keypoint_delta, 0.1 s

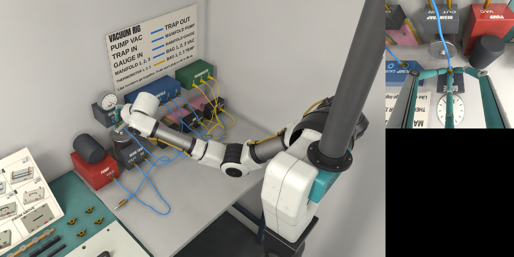R -308 871 1079, -51 68 53, -86 -37 -35, 15, tips 0 -15 199, 14 8 200, -9 4 199. Base. Camera 1101, 0 64 77, 100 0 0

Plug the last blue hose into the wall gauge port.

R500500500506502502495498498t500497500i503501500m495503500 B500500500
